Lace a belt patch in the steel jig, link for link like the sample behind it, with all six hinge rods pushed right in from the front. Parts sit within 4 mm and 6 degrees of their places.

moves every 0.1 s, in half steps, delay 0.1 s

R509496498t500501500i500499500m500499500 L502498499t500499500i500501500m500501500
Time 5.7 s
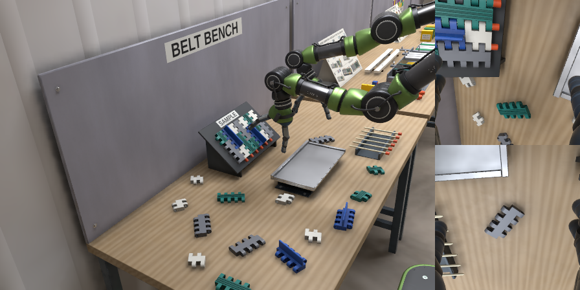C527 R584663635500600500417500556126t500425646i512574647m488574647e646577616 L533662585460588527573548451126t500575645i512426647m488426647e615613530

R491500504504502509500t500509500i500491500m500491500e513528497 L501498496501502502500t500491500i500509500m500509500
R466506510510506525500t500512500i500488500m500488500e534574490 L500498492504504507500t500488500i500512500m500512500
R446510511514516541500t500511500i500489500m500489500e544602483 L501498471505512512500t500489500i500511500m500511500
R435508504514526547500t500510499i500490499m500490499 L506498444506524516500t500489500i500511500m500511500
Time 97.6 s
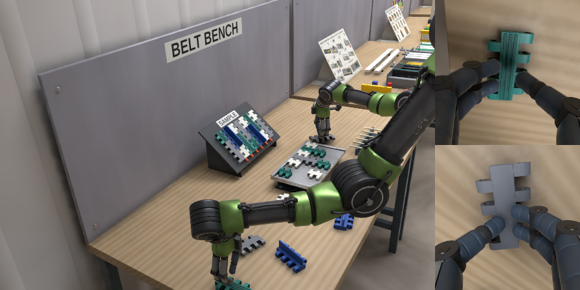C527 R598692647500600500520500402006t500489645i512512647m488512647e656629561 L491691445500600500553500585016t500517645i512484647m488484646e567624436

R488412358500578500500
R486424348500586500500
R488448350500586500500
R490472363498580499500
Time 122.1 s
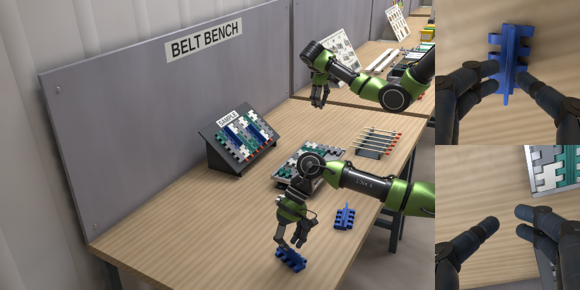C527 R593652634500600500430500429016t500483646i512516647m488516647e642622565 L535690469500600500415500447016t500517646i512484647m488484646e625638434

R502468499 L501524498t500496500i500504500m500504500
R502480499 L502518499500500500500t500495500i500505500
L502512499t500495500i500505500m500504500
Lt500495500i500505500m500505500
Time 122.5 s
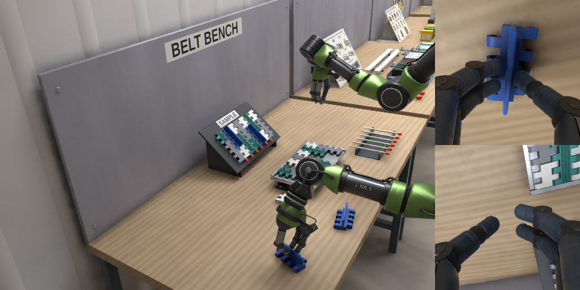C527 R593647634500600500430500429016t500483646i512516647m488516647e641621566 L535694469500600501415501447009t500514646i512487647m488487646e625638435

Lt500495500i500505500
Lt500495500i500505500m500505500
Lt500500499i500500499m500502500
Lt500493497i500505498m500504498
Lt500487494i500510496m500508496
Lt500483491i500513494m500511494
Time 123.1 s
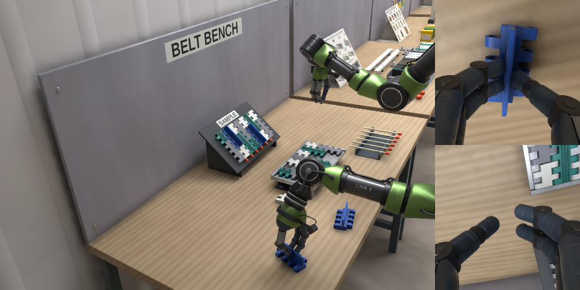C527 R593647634500600500430500429016t500483646i512516647m488516647e640621566 L535694469500600500415500447004t500511646i512490647m488490647e625638435

L501498498t500484492
L500492500i500513494m500512495
L501482502
L506460518500498500500
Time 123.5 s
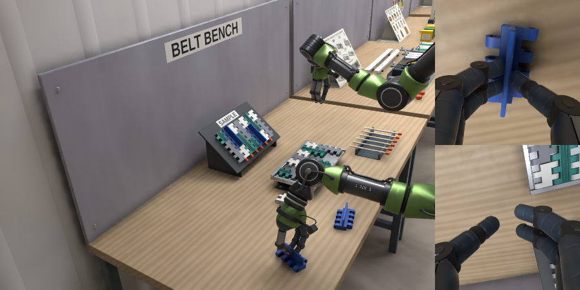C527 R593647634500600500430500429016t500483646i512516647m488516647e640621566 L535694469500600500415501447000t500508645i512491646m488491646e625638435

L509438537500496500500
L517420571500492500500
L523412601500488500500
L531422628500486500500
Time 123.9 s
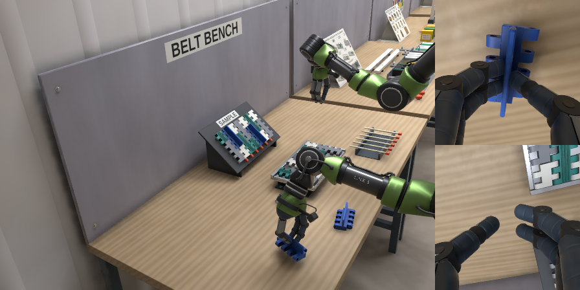C527 R593647634500600500430500429016t500483646i512516647m488516647e640621566 L536686474500600500416500445000t500508645i512491646m488491646e622638435

L533438643500484500500
L535462650500484500500
L537478652501482498500
L537490652501484498500
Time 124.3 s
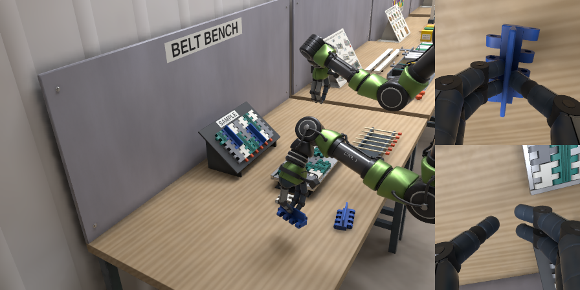C527 R593647634500600500430500429016t500483646i512516647m488516647e640621566 L541676496499600500421499438000t500508645i512491646m488491646e612638444

L537494652502484499500
L537496652504486501500
L537498652506488502500
L535498652507490504500
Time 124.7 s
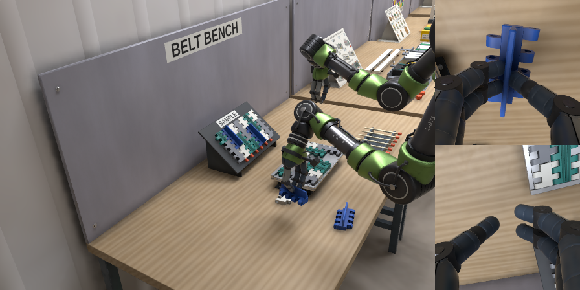C527 R593647634500600500430500429016t500483646i512516647m488516647e640621566 L546675521499600500427500432000t500508645i512491646m488491646e604635460

L535498652510490503500
L532496653510488503500
L533496651506486500500
L531496641501482498500
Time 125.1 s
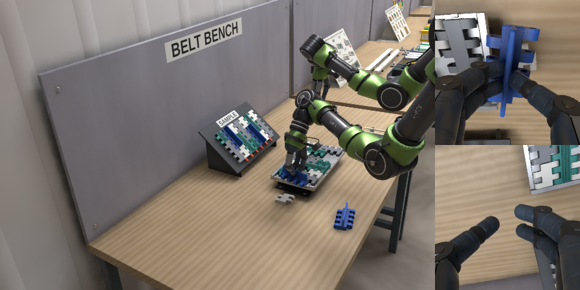C527 R593647634500600500430500429016t500483646i512516647m488516647e641621566 L551675546497600504431501427000t500508645i512491646m488491646e600628478

L530496624497480495500
L524498591495482495500t500486493m500513494
L518502556495486495500
L512510526497492497500
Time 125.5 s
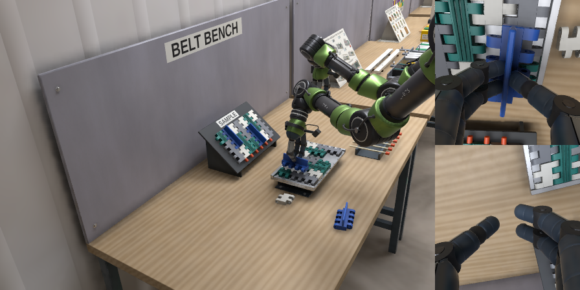C527 R593647634500600500430500429016t500483646i512516647m488516647e641621566 L556675568499600502439501421000t500508645i512491646m488491646e596615498

L506514508
hold
L501506496
hold
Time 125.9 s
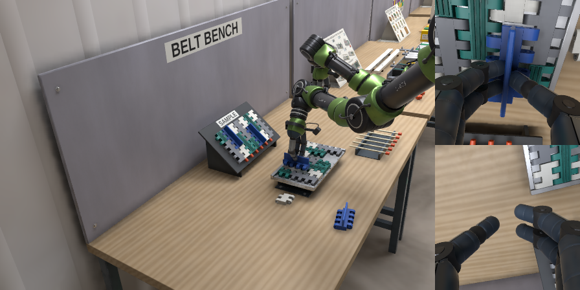C527 R593647634500600500430500429016t500483646i512516647m488516647e641621566 L557677571500600500442500418000t500508645i512491646m488491646e595610504

hold
hold
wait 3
R499498496 L500498494
hold
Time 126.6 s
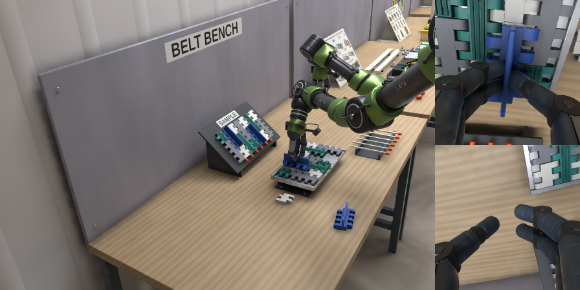C527 R593647634500600500430500429016t500483646i512516647m488516647e641621566 L557677571500600501442500419000t500508645i512491646m488491646e595610504

hold
R501496496
hold
hold
R501498496
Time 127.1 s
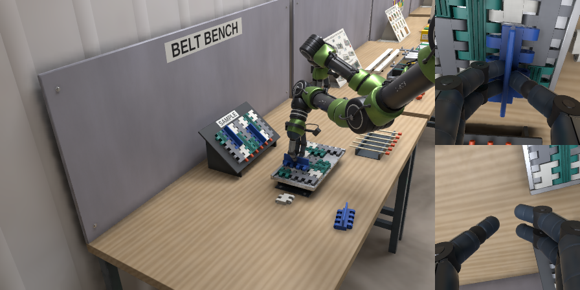C527 R593647634500600500430500429016t500483646i512516647m488516647e640621566 L557677571500600501442500419000t500508645i512491646m488491646e595610503

L501498498500498500500
L501502498
L501506498500496500500
L501512498
L501516498
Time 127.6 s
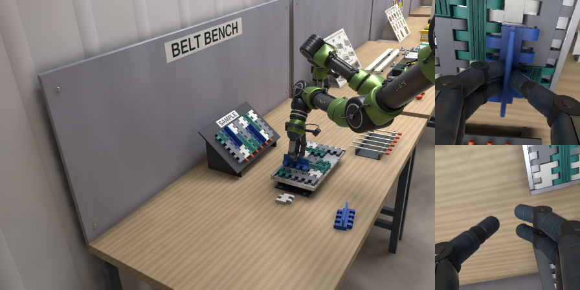C527 R593647634500600500430500429016t500483646i512516647m488516647e641621566 L557678571500600501443500418000t500508645i512491646m488491646e595609504

L501516498
L501516496t500487494i500514494
L501514496
L499512496
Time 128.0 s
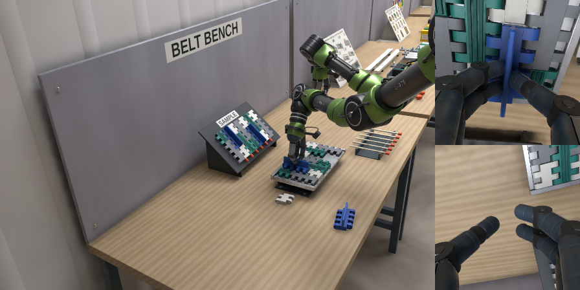C527 R593647634500600500430500429016t500483646i512516647m488516647e641621566 L557681571500600500444500417000t500509645i512491646m488491646e595608505

L499510496
Lt500493497i500507497m500507497
L501504496t500499500i500501500m500501500
Lt500501500i500498500m500498500
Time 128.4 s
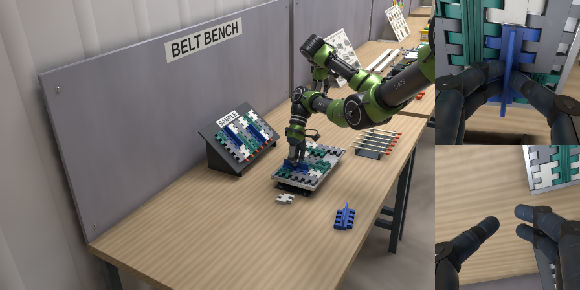C527 R593647634500600500430500429016t500483646i512516647m488516647e641621566 L557683571500600500444500417001t500509645i512491646m488491646e594608505

Lt500502500i500497500m500497500
Lt500503500i500496500m500496500
Lt500503500
Lt500503500i500497500m500498500
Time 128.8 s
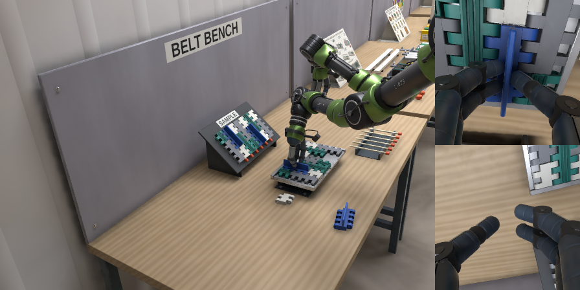C527 R593647634500600500430500429016t500483646i512516647m488516647e641621566 L557683571500600500444500417007t500512645i512488647m488488646e594608505

Lt500503500m500499500
Lm500499500
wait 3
L501492496
L500482494
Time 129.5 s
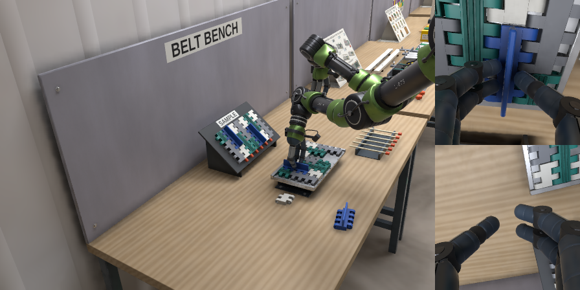C527 R593647634500600500430500429016t500483646i512516647m488516647e641621566 L557683571500600500444500417013t500516646i512485647m488485647e594608505

L495460488502506501500
L486440476504512501500
L470422451507524504500
L456412422509534506500t500503500i500497500m500497500
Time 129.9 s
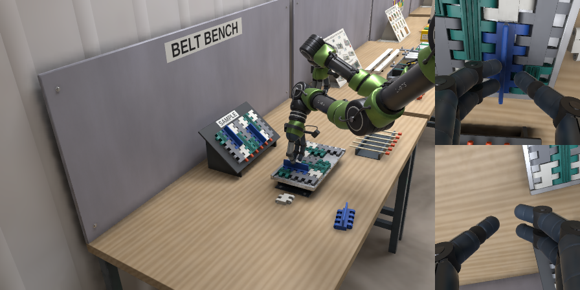C527 R593647634500600500430500429016t500483646i512516647m488516647e641621566 L556677570500600502440501420013t500516646i512485647m488485647e595611502

L444406392504540507500t500512500i500488500m500488500
L436404372500540506500t500518500i500482500m500482500
L431414360494538500500
L428428355490536497500
